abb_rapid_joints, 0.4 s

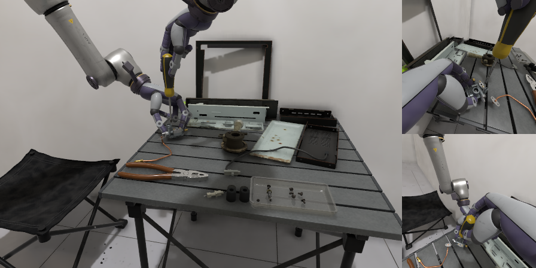R joints 0 72 82 -129 -32 74, 572 28 198, -23 20 -95, 42 90 9, 19, tips 13 33 136, 24 69 138, 5 67 137, -11 28 71. L joints 17 95 62 -112 -35 83, 601 62 23, -30 -55 -78, -88 48 0, 30, tips 17 -29 136, 24 -73 137, 5 -79 137, -11 -28 70. Camera 145 -487 320, 66 63 -40, 69 -72 -1
T_ROB_R: MoveAbsJ [-0.2,71.8,81.8,-129.0,-32.3,74.3], vmax, fine, tool0;
T_ROB_R: g_MoveTo 18.7;
T_ROB_R: Set_thumb [12.6,32.8,136.4];
T_ROB_R: Set_index [24.0,68.7,138.5];
T_ROB_R: Set_middle [5.5,67.5,137.3];
T_ROB_R: Set_ring [-11.0,28.0,70.6];
T_ROB_L: MoveAbsJ [17.0,94.6,61.6,-111.5,-34.8,82.9], vmax, fine, tool0;
T_ROB_L: g_MoveTo 30.5;
T_ROB_L: Set_thumb [16.8,-29.0,136.2];
T_ROB_L: Set_index [24.5,-73.2,136.8];
T_ROB_L: Set_middle [5.5,-78.6,137.3];
T_ROB_L: Set_ring [-11.0,-28.0,70.4];

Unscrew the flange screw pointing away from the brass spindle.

T_ROB_R: MoveAbsJ [-5.4,67.0,98.2,-79.0,-21.3,42.1], vmax, fine, tool0;
T_ROB_R: g_MoveTo 3.8;
T_ROB_R: Set_thumb [13.6,48.5,131.9];
T_ROB_R: Set_index [24.0,61.2,136.3];
T_ROB_R: Set_middle [5.5,58.1,133.1];
T_ROB_R: Set_ring [-11.0,28.0,70.9];
T_ROB_L: MoveAbsJ [17.0,95.2,61.3,-111.5,-34.6,82.6], vmax, fine, tool0;
T_ROB_L: g_MoveTo 15.3;
T_ROB_L: Set_thumb [13.0,-49.8,130.2];
T_ROB_L: Set_index [25.5,-68.7,135.8];
T_ROB_L: Set_middle [4.5,-62.0,131.1];
T_ROB_L: Set_ring [-11.0,-28.5,70.6];
